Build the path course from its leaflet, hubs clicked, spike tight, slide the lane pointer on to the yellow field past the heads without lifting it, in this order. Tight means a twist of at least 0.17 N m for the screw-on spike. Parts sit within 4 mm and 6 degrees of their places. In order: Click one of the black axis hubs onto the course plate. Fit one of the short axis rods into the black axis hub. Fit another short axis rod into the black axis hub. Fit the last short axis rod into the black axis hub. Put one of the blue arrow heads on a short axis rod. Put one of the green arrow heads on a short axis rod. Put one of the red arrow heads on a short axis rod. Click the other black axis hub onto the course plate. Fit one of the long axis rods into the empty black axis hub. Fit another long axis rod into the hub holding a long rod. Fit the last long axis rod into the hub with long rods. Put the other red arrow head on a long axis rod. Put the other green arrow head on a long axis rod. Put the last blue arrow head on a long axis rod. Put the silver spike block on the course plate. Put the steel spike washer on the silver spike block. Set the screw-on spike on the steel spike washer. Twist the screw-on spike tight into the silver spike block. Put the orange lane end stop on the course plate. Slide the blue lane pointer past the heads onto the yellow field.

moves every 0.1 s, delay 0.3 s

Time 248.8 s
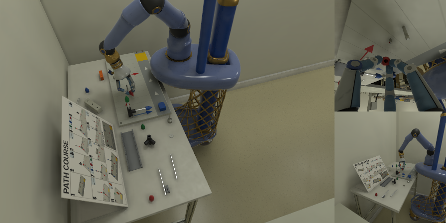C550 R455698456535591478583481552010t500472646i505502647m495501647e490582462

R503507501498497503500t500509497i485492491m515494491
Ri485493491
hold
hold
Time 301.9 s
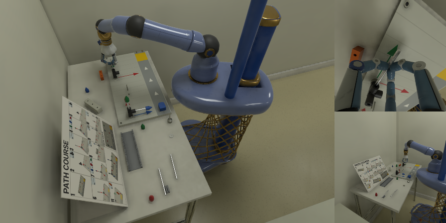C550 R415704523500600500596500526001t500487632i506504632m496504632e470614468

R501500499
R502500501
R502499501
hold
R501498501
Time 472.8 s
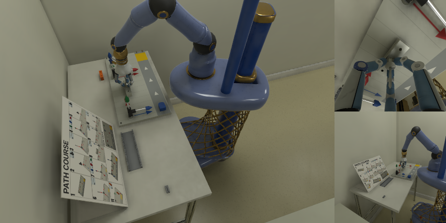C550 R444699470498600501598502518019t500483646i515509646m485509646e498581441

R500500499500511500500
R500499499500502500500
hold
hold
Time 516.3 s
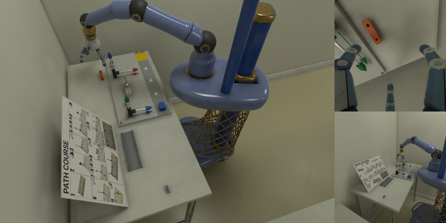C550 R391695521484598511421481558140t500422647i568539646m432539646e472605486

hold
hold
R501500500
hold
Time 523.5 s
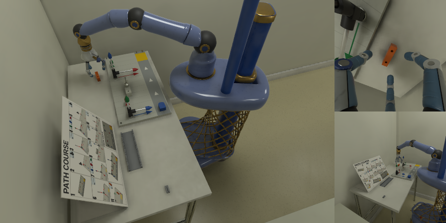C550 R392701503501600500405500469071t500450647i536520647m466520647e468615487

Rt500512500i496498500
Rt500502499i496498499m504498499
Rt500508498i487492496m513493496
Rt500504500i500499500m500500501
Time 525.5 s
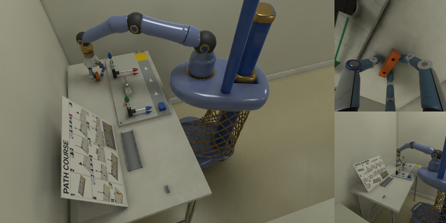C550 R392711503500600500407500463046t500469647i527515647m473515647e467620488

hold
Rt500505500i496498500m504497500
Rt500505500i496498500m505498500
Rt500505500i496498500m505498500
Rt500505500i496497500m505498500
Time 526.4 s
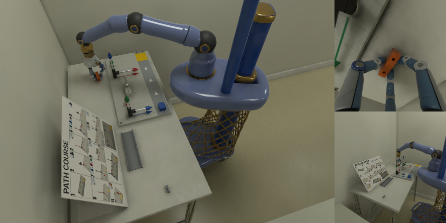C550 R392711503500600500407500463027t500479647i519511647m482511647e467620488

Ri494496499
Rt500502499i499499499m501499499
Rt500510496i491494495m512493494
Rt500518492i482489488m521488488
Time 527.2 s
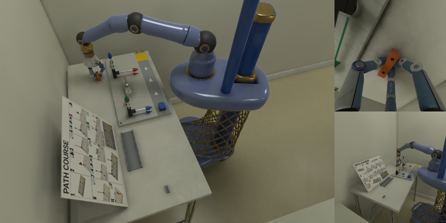C550 R392711503500600500407500463011t500480646i506508643m494508642e467620488

hold
R500495500
R501489501
R506477506500504500500
R513467513500509500500
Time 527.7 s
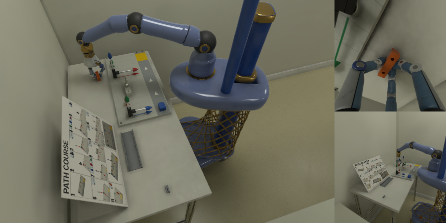C550 R392711503500600500407500463011t500480646i506508643m494508642e467619488

R523463523500516500500
R532467533500523499500
R538474540499529499500
R541480542499533499500
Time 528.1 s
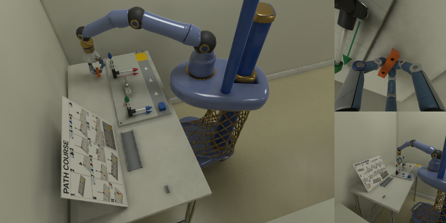C550 R395700507499600500404499471011t500480646i506508643m495508642e471607489

R543487544499536498500
R543492544499537498500e515481509
R543496545499538498500
R543498544499538498500
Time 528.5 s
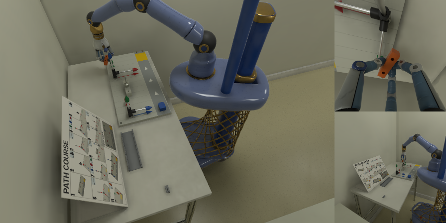C550 R412690523499600499401499514011t500480646i506508643m495508642e480592494

R543502545499537498500
R543504544500535498500
R542507543500532497500
R541510542500529498500
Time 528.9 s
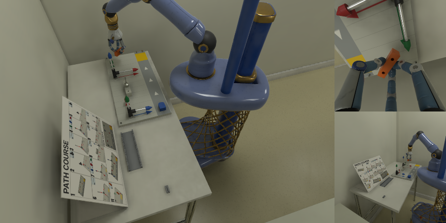C550 R430689541500600497423502564011t500480646i506508643m495508642e486587499

R537517539500524498500
R531521532500519498500
R518519518500512499500
R507514507
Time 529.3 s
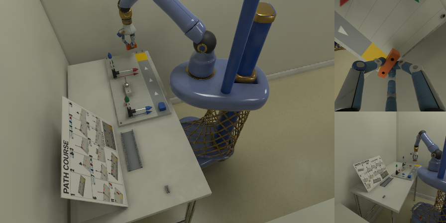C550 R448693559501600496459504591011t500480646i506508643m495508642e489588507

R501507500
R500503500
hold
hold
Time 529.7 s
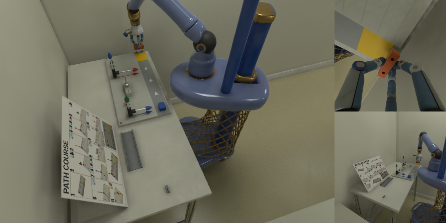C550 R455700565502600495473505596011t500480646i506508643m495508642e488591511

hold
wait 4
R499501501
R499502503499501501500
R499503503498501501500
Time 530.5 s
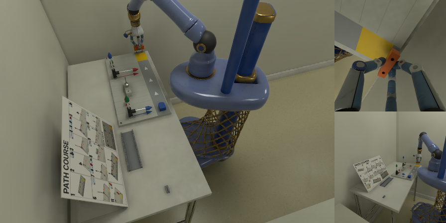C550 R454700565502600495472505596011t500480646i506508643m495508642e488592511

R500503503498500501500
R500504502
R500505501
R500505500
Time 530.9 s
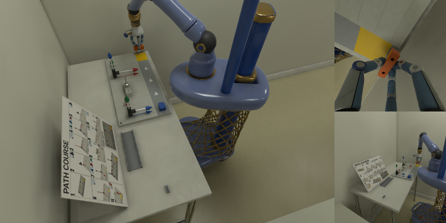C550 R454702566501600493473506596011t500480646i506508643m495508642e488593513

R500505500
R500505500
R500505500
R500506500
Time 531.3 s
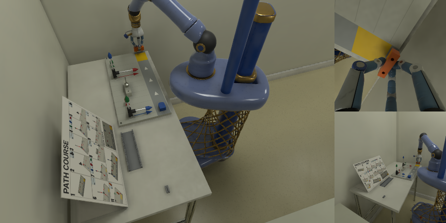C550 R454704567500600493473507596011t500480646i506508643m495508642e488594514

R500506500
R500505500
R500505500
R499504500
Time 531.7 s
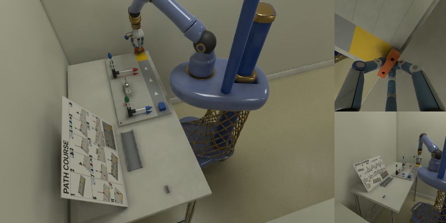C550 R454706567500600493473507596011t500480646i506508643m495508642e487595514

hold
hold
R500500500
hold
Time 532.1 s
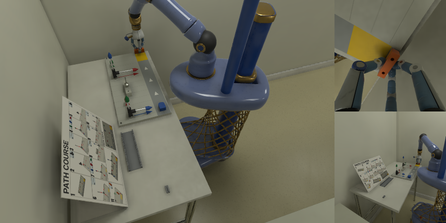C550 R454707567500600493473507596011t500480646i506508642m495508642e487596515

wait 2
Rt500513494i490491493m509491493
Rt500502499i498498499m502498499
Rt500499500i501500500m499500500
Rt500499500i501501500m499501500
Rt500499500i502501500m498501500
Rt500498500i502501500m498501500
Rt500493500i510504502m489504502
Rt500490500i517506503m483506503
Rt500493500m485505503
Rt500498500i510503502m490503502
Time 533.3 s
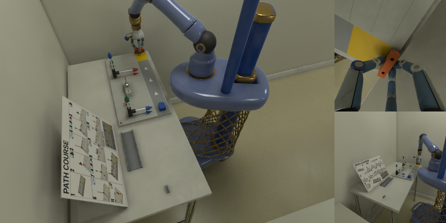C550 R454707567500600493473507596018t500476647i509510643m492510643e487596515

Ri505501501m495501501
hold
R500499500
R500496500i501500500
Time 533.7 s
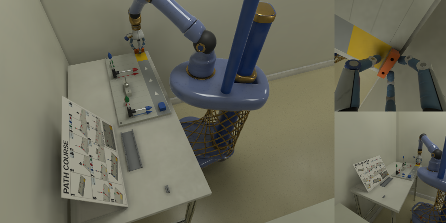C550 R454707567500600493473507596044t500468647i525515646m476515646e487596515

R500488498m499500500
R500476492500501500500
R500467482
R501466467501502500500
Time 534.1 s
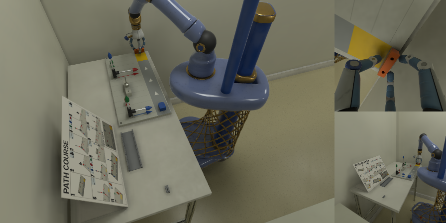C550 R454705566500600493473507596045t500469647i526515647m474515646e487595514

R501470454501503500500
R501477446501503499500
R501484443501503499500
R500490441501502499500
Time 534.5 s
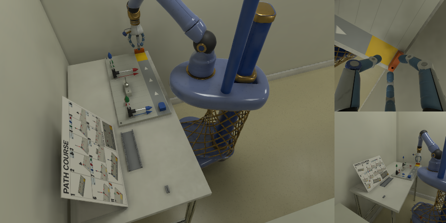C550 R454692554499600495476505597046t500469647i527515647m473515646e492582502

R501495441501500499500
R501499441501499499500
R501503441501499499500
R501506441501498500500
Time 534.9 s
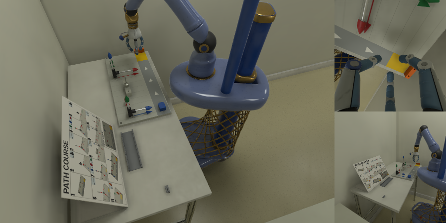C550 R454687530500600497478503597046t500469647i527515647m473515646e498573487

R501508443501497500500
R501509446501497499500
R501510452
R500509464500498500500
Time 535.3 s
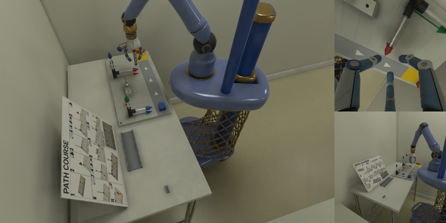C550 R454690505500600499475500597046t500469647i527515647m473515646e502569475

R500507477
R500503490
hold
hold
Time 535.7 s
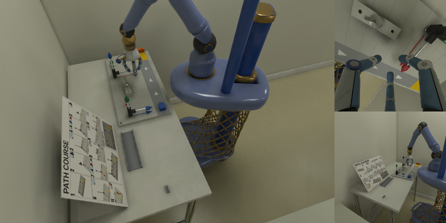C550 R454693489500600500473500596046t500469647i527515647m473515646e502569468

R500500500
hold
B495498500
B484493500
R502499501 B472488500
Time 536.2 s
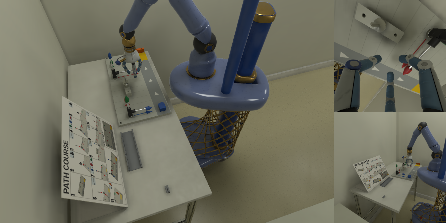C550 R454694489500600500473500596046t500469647i527515647m473515646e502569468

B461484500
B453481500
B449478500
B448478499
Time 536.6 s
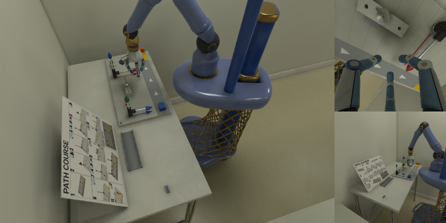C550 R462694491500600500473500596046t500469647i527515647m473515646e513569471

B452480499
B459483500
B469487500
B481492500
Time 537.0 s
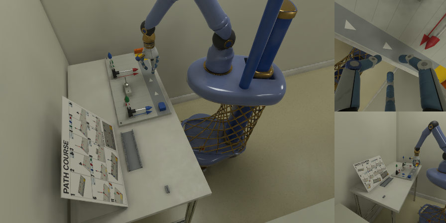C550 R484694499500600500473500596046t500469647i527515647m473515646e535569478

hold
hold
hold
hold
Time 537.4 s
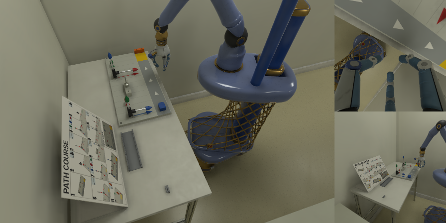C550 R496693502500600500473500596046t500469647i527515647m473515646e544569481

R501499490
R500500478
R500499462
R500499451500499500500
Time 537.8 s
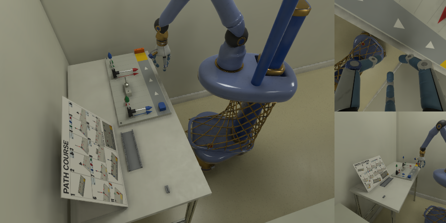C550 R496693502500600500473500596046t500469647i527515647m473515646e545569480

R501499443
R501499440500499500500
R501498438
R500499438
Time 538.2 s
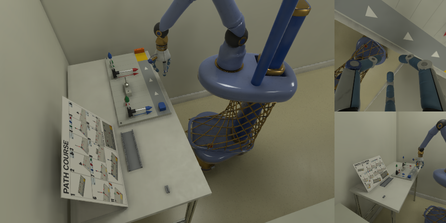C550 R495693485500600500472500596046t500469647i527515647m473515646e547569472

R501499438
R500499439
R501500439
R500501440499501500500
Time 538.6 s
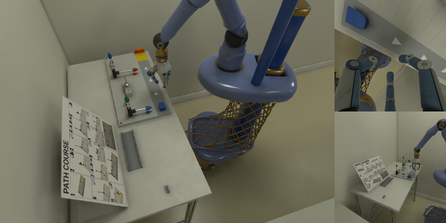C550 R495693459500600501471500596046t500469647i527515647m473515646e550571460

R501505445
R501509454
R500512473500500501500
R500511491
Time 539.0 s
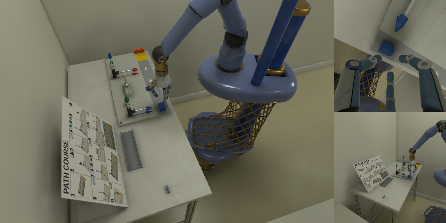C550 R495693433501600500472500596046t500469647i527515647m473515646e552576449

R500507500
R500503501
hold
hold
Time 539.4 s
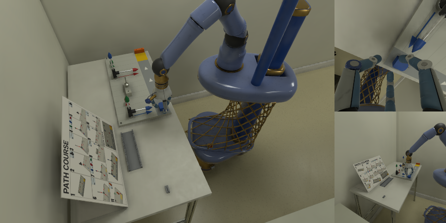C550 R495698423500600501473499596046t500469647i527515647m473515646e551580444

R500500501
hold
R500500500
hold
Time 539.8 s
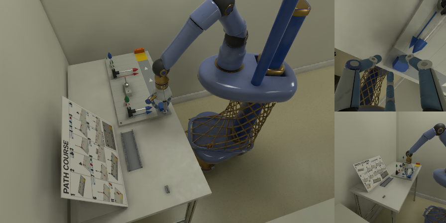C550 R495698423500600500472500596046t500469647i527515647m473515646e551580444

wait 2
R502505500t500506500i495497500m504498500
R504511500t500512500i490494500m509495500
R505513500499501500500t500512500i489494500m510494500
R504512501t500508500i490494500m510494500
R503511501t500506500i495497500m504498500
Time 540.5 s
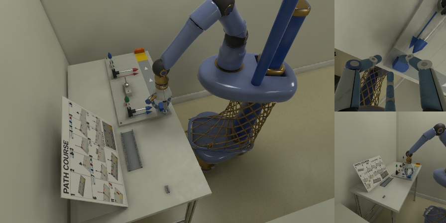C550 R495700423500600500473500596041t500472647i524514647m475514646e550581443

R501510500i497498500m504498500
R500508500t500504499i496497498m504498499
R500506500t500501500i499499500m502499500
Rm501499500
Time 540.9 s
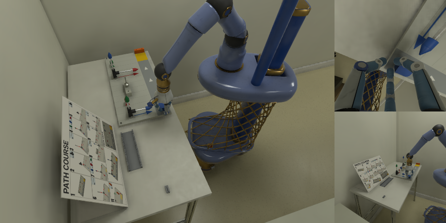C550 R497705423500600500473500596018t500484647i514508647m485509647e548582443

hold
hold
R499500503
R498500505
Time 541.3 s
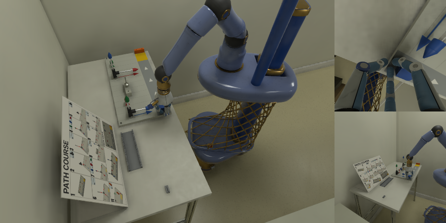C550 R497707423500600499473500596014t500485647i513507647m487508646e548583442

R498500507
R498500509
R497500512
R495499515
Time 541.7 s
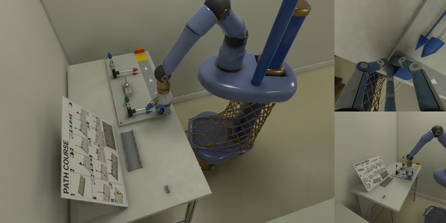C550 R496707425500600499473501596014t500485647i513507647m487507646e547583443

R494499519
R493500523
R492500527
R491500530
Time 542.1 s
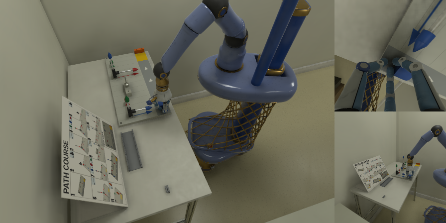C550 R495707431500600499473501596014t500485647i513507647m487507646e545582446

R491500532
R490499532
R490499532
R491500532
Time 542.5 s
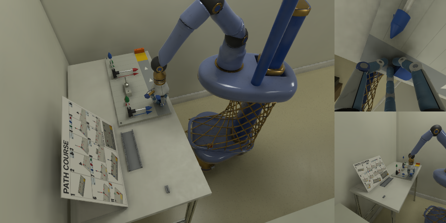C550 R491707443500600499473501596014t500485647i513507647m487507646e542581452

R491500532
R491500531
R491500531
R490500531
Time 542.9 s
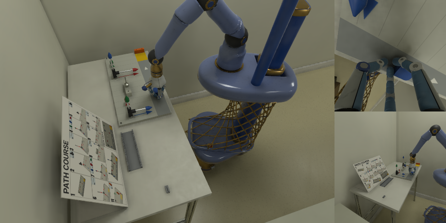C550 R487707457500600499473501596014t500485647i513507647m487507646e538580459

R490499532
R491499532
R491500532
R490500532
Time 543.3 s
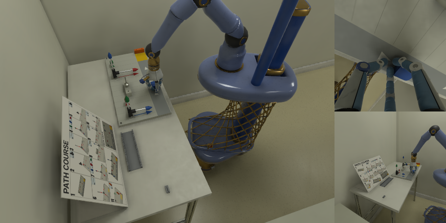C550 R483707470500600499473500596014t500485647i513507647m487507646e534580466

R490500532
R491500532
R491500531
R490500531
